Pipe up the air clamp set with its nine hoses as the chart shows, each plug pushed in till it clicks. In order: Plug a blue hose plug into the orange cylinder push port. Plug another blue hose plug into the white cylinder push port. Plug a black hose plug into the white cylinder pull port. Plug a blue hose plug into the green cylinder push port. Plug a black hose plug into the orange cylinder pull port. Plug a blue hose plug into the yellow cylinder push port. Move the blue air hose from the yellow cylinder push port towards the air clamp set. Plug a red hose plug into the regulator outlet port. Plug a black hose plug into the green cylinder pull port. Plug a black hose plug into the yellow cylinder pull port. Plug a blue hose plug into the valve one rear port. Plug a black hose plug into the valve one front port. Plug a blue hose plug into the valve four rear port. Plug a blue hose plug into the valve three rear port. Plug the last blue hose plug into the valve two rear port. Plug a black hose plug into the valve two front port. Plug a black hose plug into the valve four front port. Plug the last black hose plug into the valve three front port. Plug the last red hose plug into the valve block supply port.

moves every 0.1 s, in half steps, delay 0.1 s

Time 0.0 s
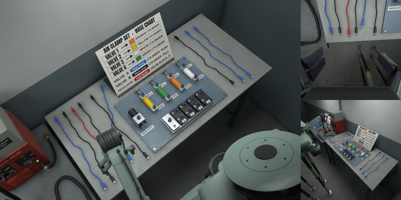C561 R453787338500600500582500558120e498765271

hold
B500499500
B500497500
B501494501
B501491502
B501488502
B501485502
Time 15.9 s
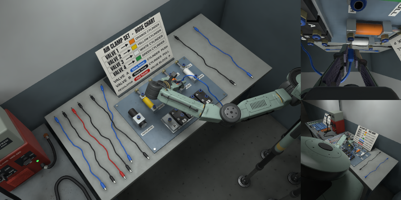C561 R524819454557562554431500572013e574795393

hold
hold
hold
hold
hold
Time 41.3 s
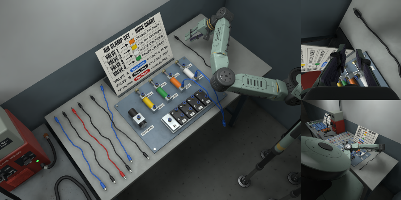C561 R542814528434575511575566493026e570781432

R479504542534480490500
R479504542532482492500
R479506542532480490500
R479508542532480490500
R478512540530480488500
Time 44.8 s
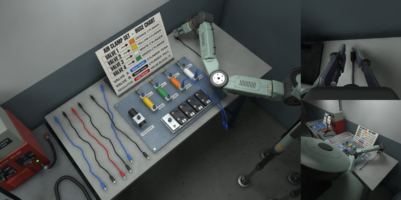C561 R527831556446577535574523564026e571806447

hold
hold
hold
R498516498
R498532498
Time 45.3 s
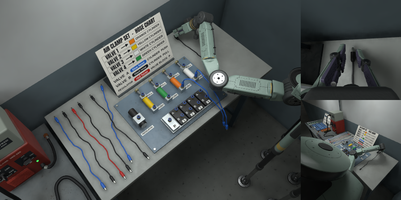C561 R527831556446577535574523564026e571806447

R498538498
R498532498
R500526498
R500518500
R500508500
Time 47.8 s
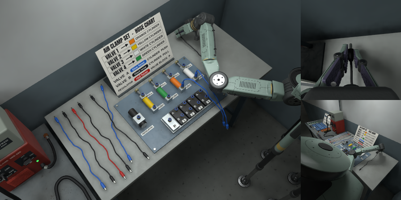C561 R528831553446577535575525561013e571806445

R512440474472518514500e498446496
R512448470470520514500e500450492
R514454468470522514500
R514456464470520512500
R516458462468520512500
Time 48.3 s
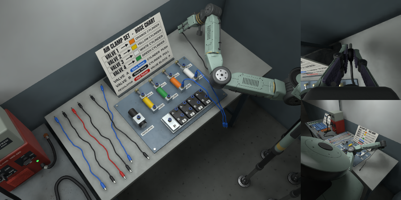C561 R532814546441576526579548538013e570792442

R516462460468520512500
R515466458468520510500
R517468456468520508500
R517472454468520508500
R517474454468520508500e508458474
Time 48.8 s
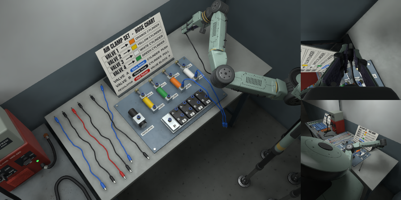C561 R536804535436575516577563507013e571782437

R517476454466520508500
R519478454466520506500
R517480454466520506500
R517480452466518504500
R517480454468518504500
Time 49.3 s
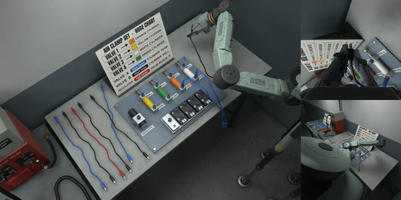C561 R541798521432573506569566470013e573772430

R517480454466518504500
R515482452466518502500
R513484454466518502500e514466474
R511484452466518502500
R509488450464518500500
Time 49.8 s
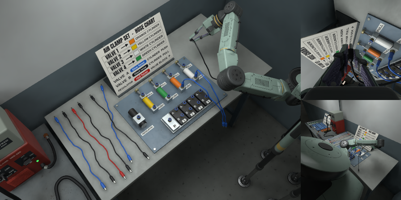C561 R545793508429570495558555440013e575765423

R503492450464518500500
R491502454464516498500
R480510460466516498500
R472524470466516498500
R468536480464518498500
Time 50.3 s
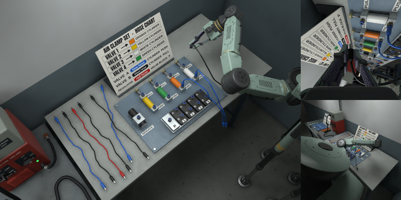C561 R543793496427567485546531417013e578760416

R470546490464516496500e500498510
R476554494466516496500
R484570498472514496500
R488586500476512496500
R494582500
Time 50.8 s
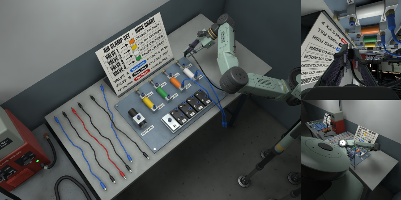C561 R537806494426563476535506407013e577761418

R500560502496502500500e490522508
R502532500
R500510500
hold
hold
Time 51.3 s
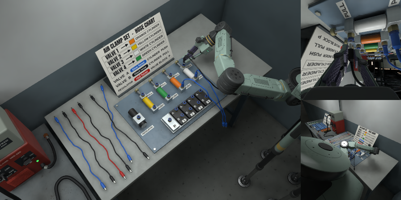C561 R536819494426562474532500405013e575766421

hold
hold
hold
hold
hold
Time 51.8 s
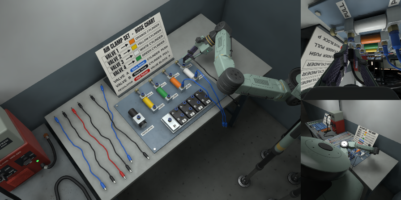C561 R536819494426562474533500405013e575766421

hold
hold
hold
hold
hold
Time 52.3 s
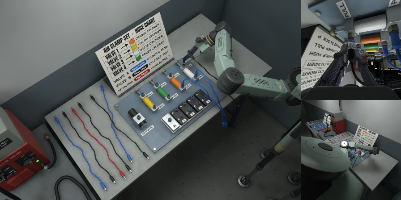C561 R536819494426562474533500405013e575766421

hold
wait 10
R500502500
R500504500498500498500
R500506500
R498508500498500498500
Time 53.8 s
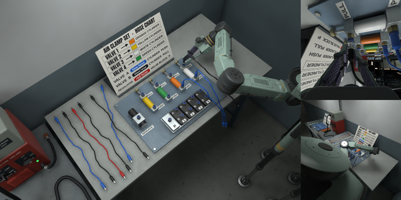C561 R536820494426562474533499405013e575767421

R500508500
R500508500
R500510500
R500510500
R500510500
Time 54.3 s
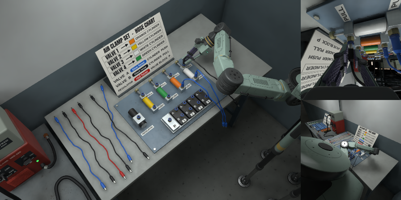C561 R536822494426562474533498405013e574768421

R500510500
R500512500
R500514500
R500512500
R500514500
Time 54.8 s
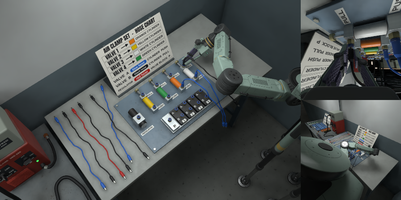C561 R536824494426562474533499405013e574769422

R500518500
R500520500
R500520500
R500518500
R500522500
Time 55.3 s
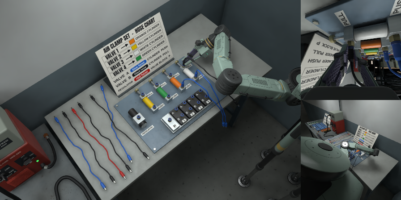C561 R536825494425561473533499405013e573770422

R500526500
R498502500500500498500
R498502500500500494500
hold
R500502500
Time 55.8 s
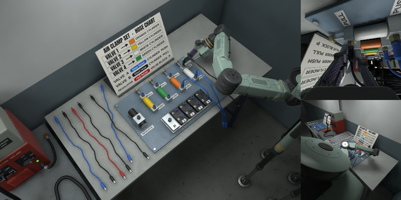C561 R536825494426561473533498406013e573770422

hold
hold
R500498500500502498500
hold
R500496500
hold
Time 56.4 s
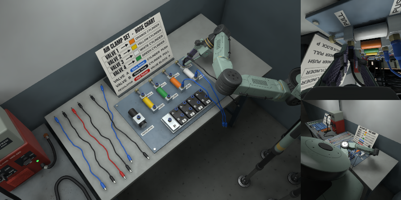C561 R536825494426562474532498405013e573770422

hold
R500498500500500500514
R500498500500500500512
hold
hold
hold
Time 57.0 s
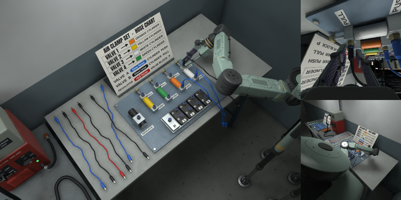C561 R536825494427563474532498405028e573770422

hold
R510492504
R528476510
R542460515504498500500
R548448515510494502500
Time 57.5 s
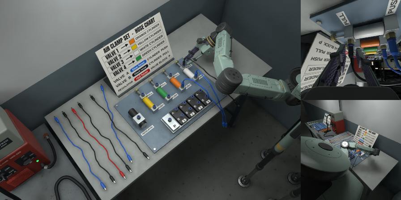C561 R539821495426563474532498405026e574769422

R542448513520490504500
R528460508528488504500
R518468502534484504500
R514470500534482504500e502498478
R514468502534484502500
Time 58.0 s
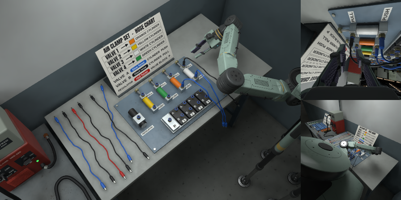C561 R548811497427565480540517410025e575766421

R512468500534484502500
R510468498534482502500
R508468498534482500500
R508466498534482500500
R506466496534482500500e512482474
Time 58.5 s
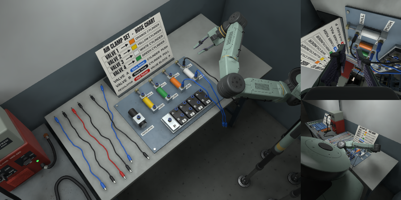C561 R551801497429570492554546430026e575767415

R504466496534482498500e518470470
R506466496532482498500e512484474
R504464494532482496500
R504460494530484496500
R502466494522488498500
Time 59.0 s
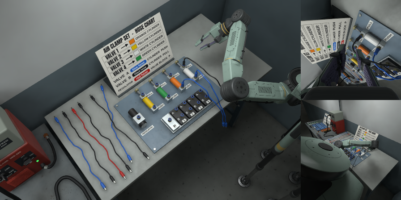C561 R552792496432573502566562457025e577765408

R502482498510494500500
hold
hold
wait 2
B500503500
B500506500
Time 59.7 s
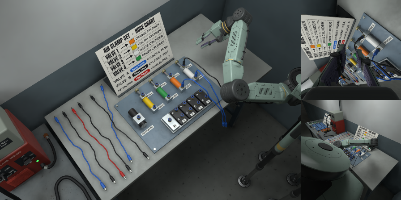C561 R553788495432574505568564464025e577765407

B501510500
B501513500
B501516500
B501519500
B501522500
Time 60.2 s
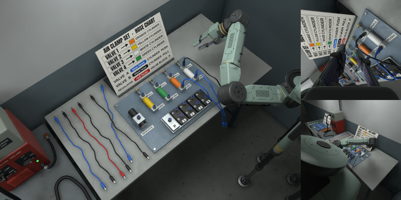C561 R549788493432574504568564464026e573765403

B501525500
B501527500
B501529500
B502532500
B502534500
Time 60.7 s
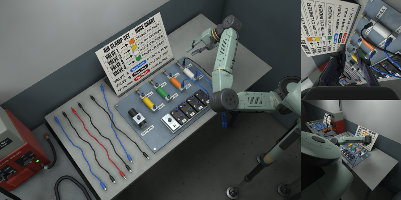C561 R538788483432573504568564464025e563765394

B502537500
B502539500
B502541500
B502542500
B502543500
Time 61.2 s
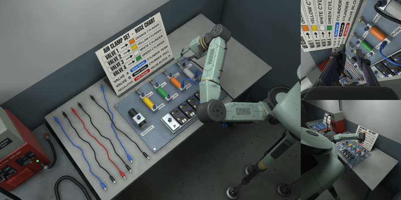C561 R523788470432574504568564464026e548765381

B502544500
B502545500
B502546500
B502545500
B502545500
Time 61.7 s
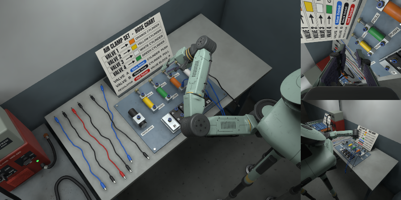C561 R505788454432574504568564464025e530765366

B503546500
B503546501
B502546501
B502545500
B502543500
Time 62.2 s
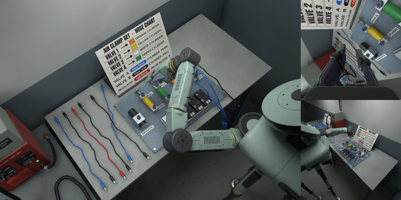C561 R486788438432574504568564464026e511765349

B502543500
B502542500
B502539500
B502537500
B502535500
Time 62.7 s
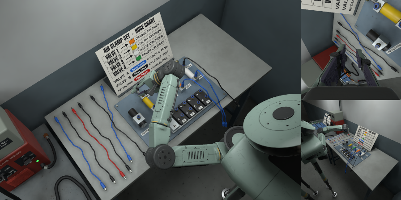C561 R471788424432574504568564464026e494765335

B502533500
B502530500
B501529500
B501526500
B501523500
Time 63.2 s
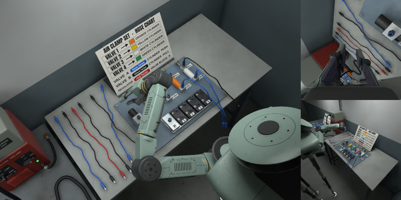C561 R457788412432574504568564464025e481765323

B501520500
B501517500
B501514500
R500500500 B501511500
B500508500
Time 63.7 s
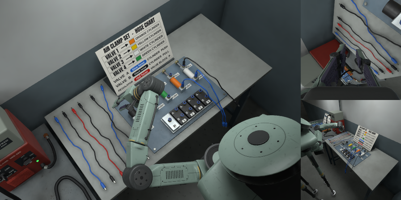C561 R449788405432574504568564464025e473765317

B500504500
hold
hold
hold
hold
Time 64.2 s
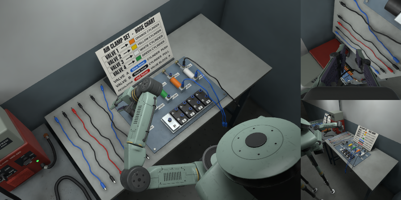C561 R447788404432574504568564464026e472765315

R472506502502498500500
R442516505506496498500
R420524507516492496500
R412526507524486496500
R408526507528482496500e488542490
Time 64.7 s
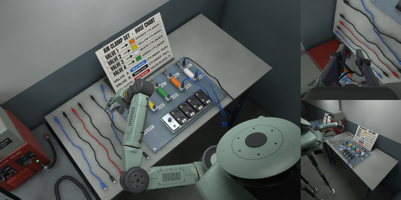C561 R437791405434574506570565470026e470770315

R408526507530482494500e490542492
R408526507532482494500e490544494
R406528507532482494500
R406528507530482494500
R408526507530482492500
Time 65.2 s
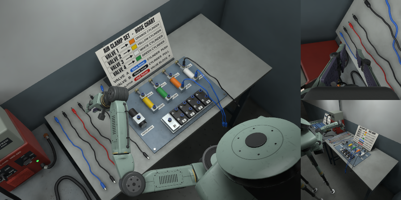C561 R412798408437576515577564500026e467781314

R408526509530482492500
R408526509530482492500
R406528509530480490500e492528528
R406528507530480490500
R408530507528480490500
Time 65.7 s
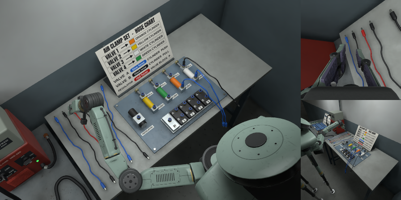C561 R388805410442577525581552528026e464791321

R410536509528480488500
R414542511528480488500
R418550513528482488500
R430560515524484490500
R442572515520486492500
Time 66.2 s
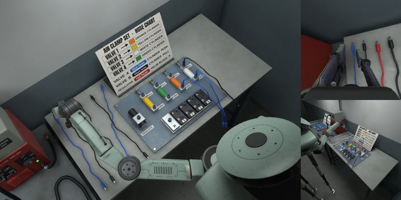C561 R365816413447578534579531552025e463796336

R462572512512490496500
R482560510
R494534508
R498512504
R498500500500500500500
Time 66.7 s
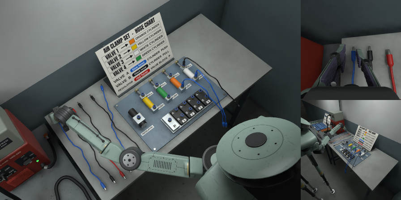C561 R356831416448577537577522560025e464801346

hold
R500500500
R500504502
R500516502
R500530504
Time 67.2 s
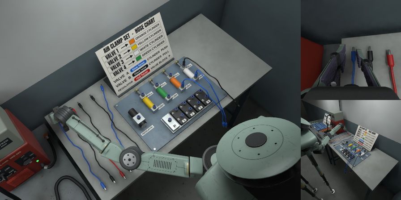C561 R356832416448577537577523560026e464801347

R498536502
R498532502e502512494
R500524500e502510492
R500516498e502510494
R500506500e502502498
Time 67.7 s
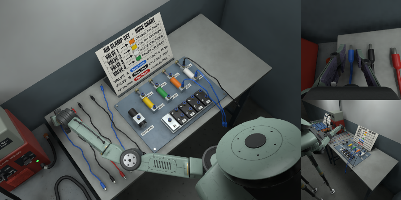C561 R356840416448577537576523560026e464805346

hold
hold
R500500500500500500475
hold
hold
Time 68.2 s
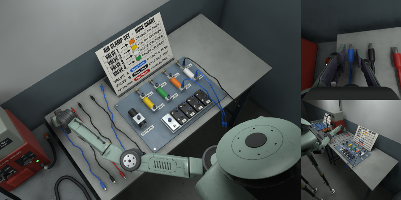C561 R356841416448577538577523560025e464806346

hold
hold
hold
hold
hold
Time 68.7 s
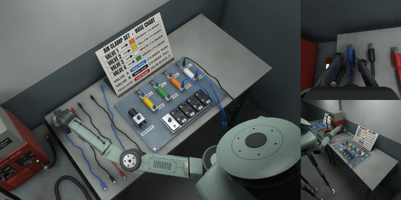C561 R356840416448577537577523560014e464805346

hold
hold
R504476496
R508448492
R514420484502498498500
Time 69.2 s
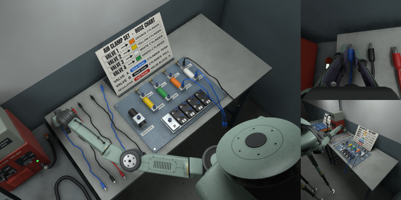C561 R356839416448577537577523560013e464805346

R522408476504498494500
R532406466504498490500
R543412455506496486500e497458448
R553426445506492480500
R563438437508492476500
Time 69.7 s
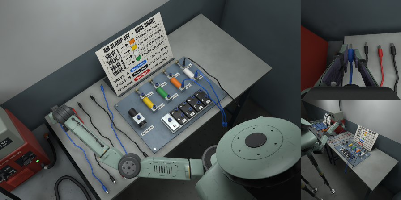C561 R363816409451578539576516563013e463796335

R571452431510492472500
R575462427508490470500
R577470425508488468500e511494434
R577474425506490468500
R577476423506490468500
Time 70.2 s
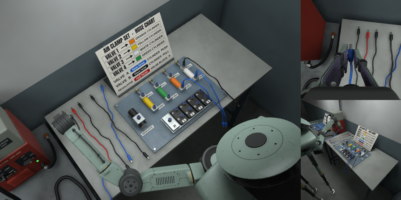C561 R381804390467585540571494570013e465794317

R577478425506488468500
R579478423504488468500e521496440
R579478425502488470500e527474432
R583476431502488468500e539456424
R589476439502488468500e545446423
